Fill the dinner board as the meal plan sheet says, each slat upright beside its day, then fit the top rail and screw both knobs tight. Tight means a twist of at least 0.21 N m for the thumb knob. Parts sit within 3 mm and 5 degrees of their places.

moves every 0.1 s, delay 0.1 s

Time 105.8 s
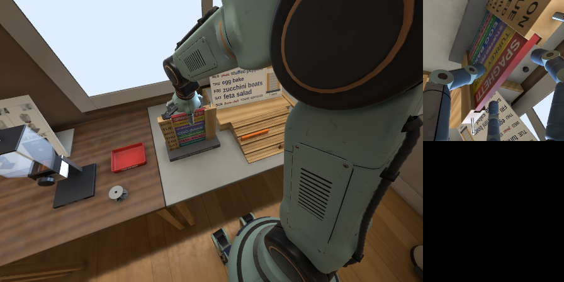C555 R478614361491596527467471590084t500477647i555532647m445532646e529511284

R500475500
R500470499
R500468500
R501470500
R500476500
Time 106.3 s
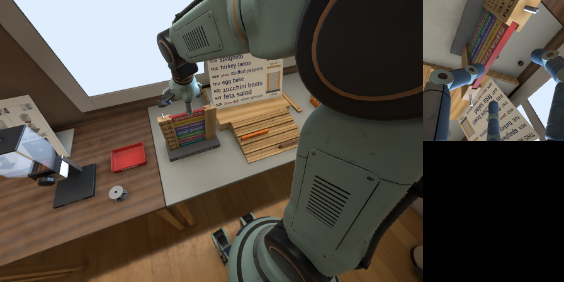C555 R478599361491596528467471590084t500477647i555532647m445532646e533509279

R500483500
R500492500
hold
hold
B501499500
B507495500
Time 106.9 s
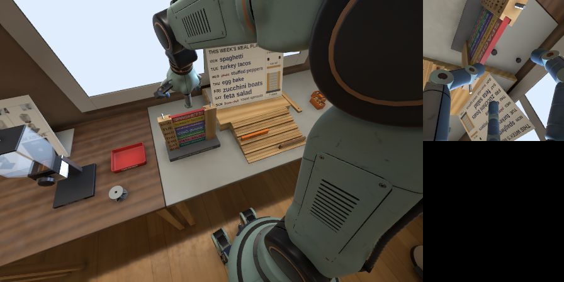C555 R478595361491596528467471590084t500477647i555532647m445532646e534508278

R500500501 B519489499
B533481499
B543475499
B547472499
B547473499
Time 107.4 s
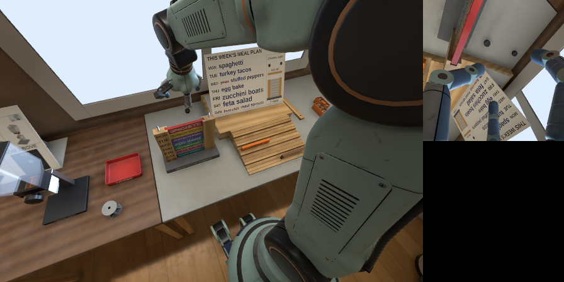C555 R478595361491596527467471590084t500477647i555532647m445532646e534508277

B544475499
B535480499
B522487499
B509494499
hold
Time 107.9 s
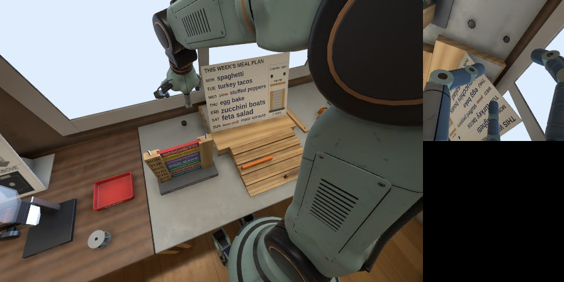C555 R478595360491596527467471590084t500477647i555532647m445532646e534509277

hold
hold
hold
hold
hold
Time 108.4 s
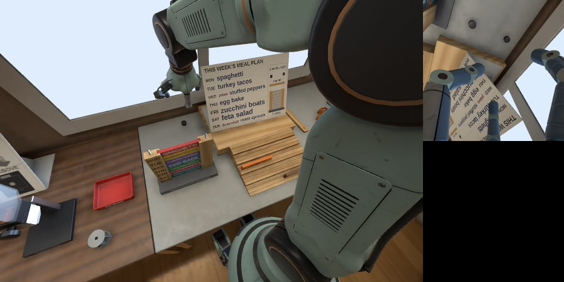C555 R478595361491596527467471590084t500477647i555532647m445532646e534508278

R511500503500497500500
R523500507499493499500
R536500511498489499500
R545501514498486498500
R550502515498484498500
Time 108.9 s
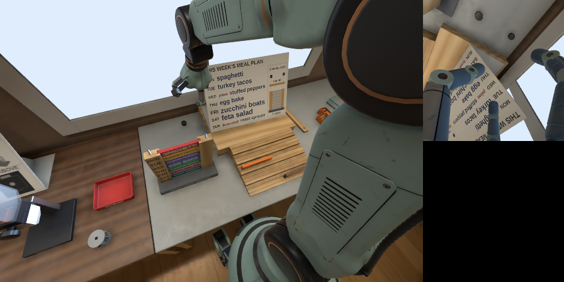C555 R492595365488596524453474584084t500477647i555532647m445532646e537508277

R551504514498484498500
R552506514498484497500
R552509513498484496500
R552511512499484496500
R551513511499485496500
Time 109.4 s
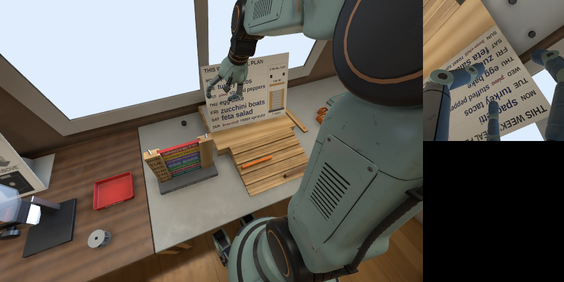C555 R520599372486598516429479567084t500477647i555532647m445532646e540509281

R551514510499485496500
R551515509499484496500
R551516509499484496500
R550516510499485496500
R551515510500485496500
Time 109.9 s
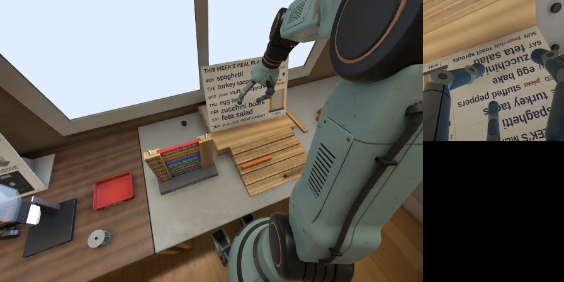C555 R547607377487599510412484544084t500477647i555532647m445532646e545512291

R551515509500485496500
R551515509499485496500
R551515510499484496500
R551516510499484496500
R550516509500485496500
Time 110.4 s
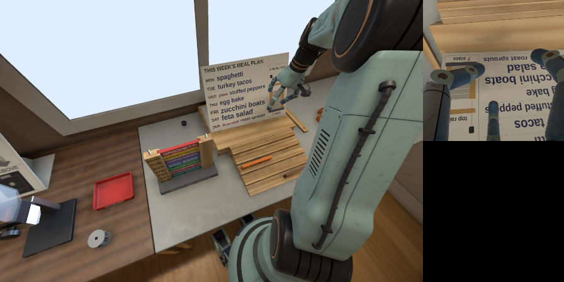C555 R575615382490599505402489517084t500477647i555532647m445532646e555519304

R550515509500485496500
R550515509499485496500
R551515509499485496500
R551515510500485496500
R550515509500485496500
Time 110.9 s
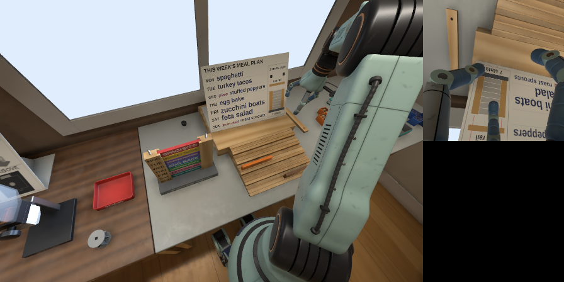C555 R603623387495600502401495488084t500477647i555532647m445532646e568529315

R550517510499485496500
R546522514499485497500
R540528518500487497500
R524535523500491497500
R509541527501494498500
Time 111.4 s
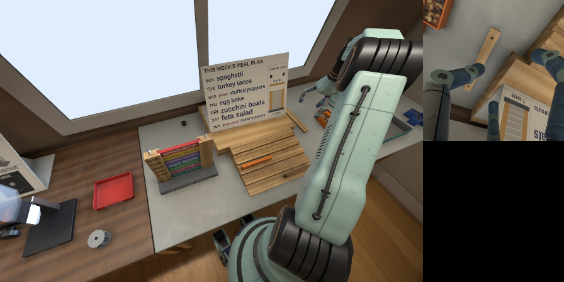C555 R625639397499600499407499463084t500477647i555532647m445532646e582548326

R498542528
R492539527
R491530521
R493521514
R496510507
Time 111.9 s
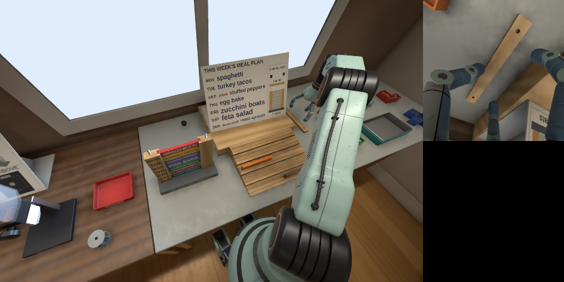C555 R623654407500600500408500462084t500477647i555532647m445532646e584566335

hold
hold
R500500500500500500500
hold
hold
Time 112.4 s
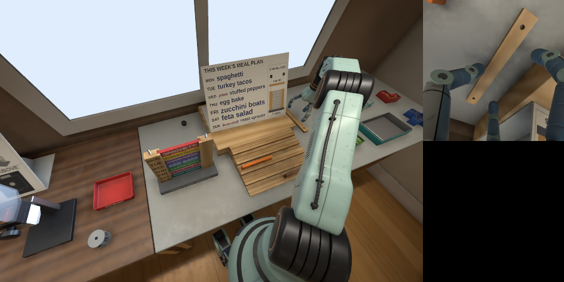C555 R622655408500600500408500462084t500477647i555532647m445532646e584567335

R498510500
R497521499
R497525499
R498522500
R499520500
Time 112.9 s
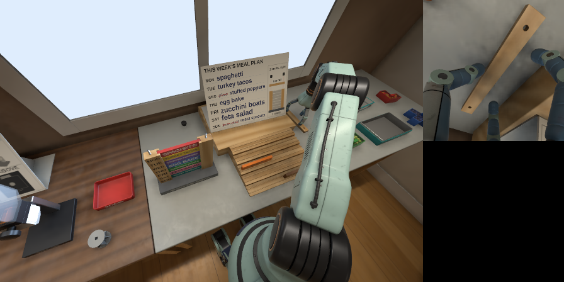C555 R621665408500600500408500462084t500477647i555532647m445532646e584570336

R500517500
R500510500
hold
hold
R500500500
Rt500506501i493496500m509495500
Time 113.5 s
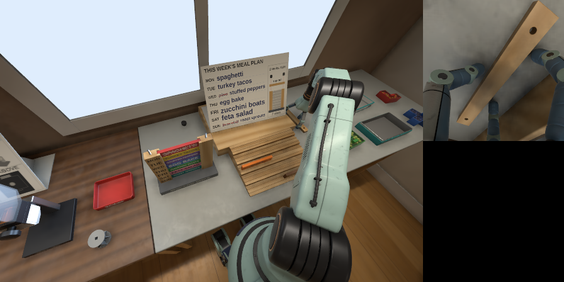C555 R621669408500600500408500462084t500477647i555532647m445532646e584573337

Ri490494501m510494501
Rt500507500i490494500m510494500
Rt500510498i493496500m506496500
Rt500510498
Rt500511497i495496500m505497500
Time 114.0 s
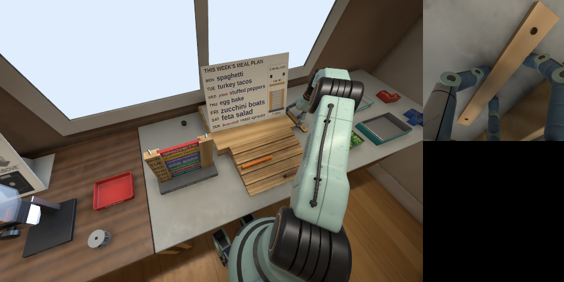C555 R621669408500600500408500462062t500487648i544528647m456527647e584573337

Rt500511496i493493499m507494499
Rt500513495i492490499m508492499
Rt500514493i493488499m507489499
Rt500516492i494487499m505488499
Rt500517490
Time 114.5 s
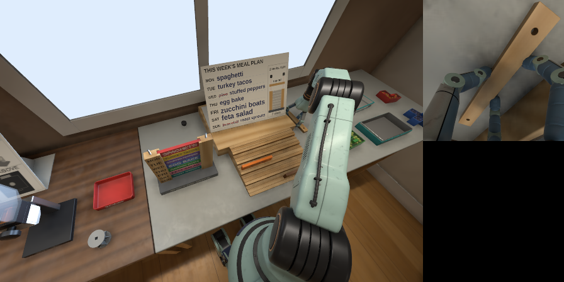C555 R621669408500600500408500462056t500489648i541526647m459526646e584573337

hold
hold
R500488500
R501475498
R503463492
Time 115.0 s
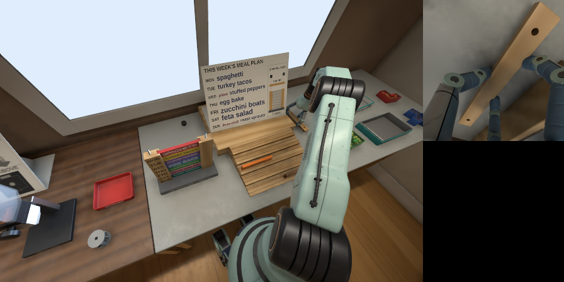C555 R621662407500600500408500462057t500488647i541526647m459526646e583569336

R505456486
R507452479i501498500m498497501
R508452474i502497500m497495501
R503454472499503500500i501495500m497492500
R494456471499505500500t500511494m498490500
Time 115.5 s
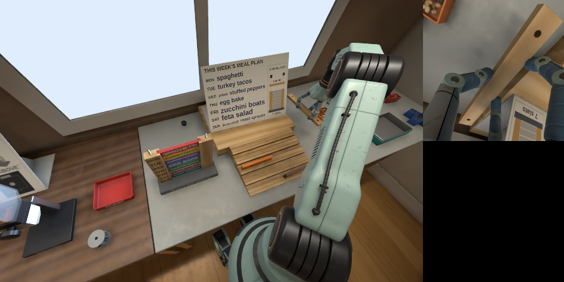C555 R624637395500600500406500465058t500491646i542530646m458529647e581548326

R480462471499509500500t500510495
R467470472499512500500t500509496i500493500m499491500
R458477474500515501500
R454483476500516501500
R452485477499516501500
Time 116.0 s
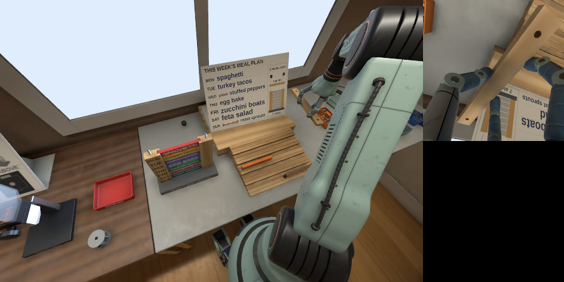C555 R604623380500600501401501489059t500490647i541530646m457528647e567526312

R451484477499516501500
R451484477499516501500
R451485477499517501500
R451485477499517501500
R451484478499516501500
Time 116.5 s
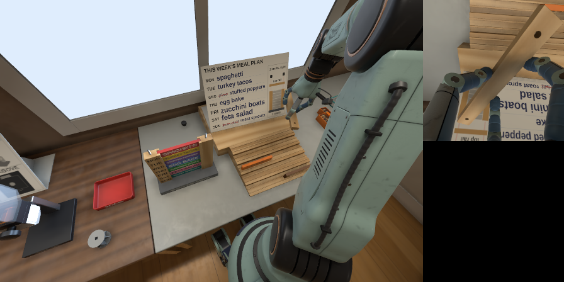C555 R581616369500600501401500516059t500490647i541530646m457528647e553514296

R451484477500516501500
R452485477500516501500
R451485477499517501500
R451485478499517501500
R450484477499517501500
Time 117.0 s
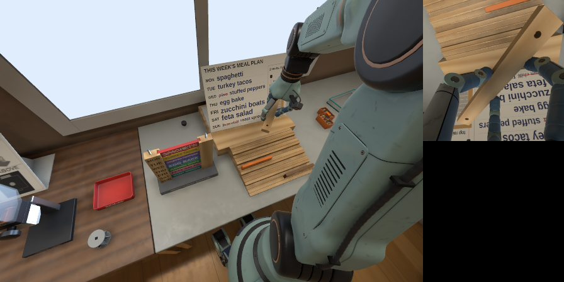C555 R555607356501600500411501545059t500490647i541530646m457528647e544507278

R451484477500516501500
R452484477500516501500
R451485477499516501500
R450487477499515501500
R449489478500515502500
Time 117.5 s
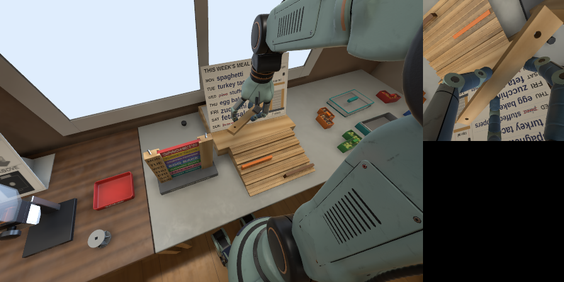C555 R529599343502600500428501570059t500490647i541530646m457527647e543505264

R450491479500514502500
R451494480499512501500
R450496481499511501500
R450499482499511501500
R451500483500510502500
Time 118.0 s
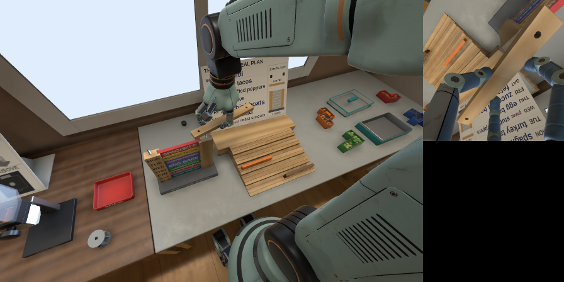C555 R503596332502600500446501584059t500490647i541530646m457527647e545505263

R452501483500509502500
R452502483499508501500
R452502483499508501500
R452503483499509501500
R457504485500508501500
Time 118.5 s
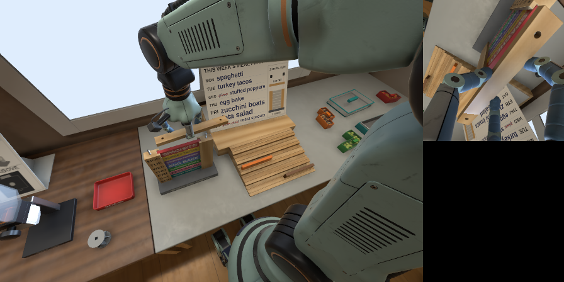C555 R478597323501600500461500592059t500490647i541530646m457527647e539506269

R471509490500505501500
R484513495
R494510498499501501500
hold
R500500500500500501500
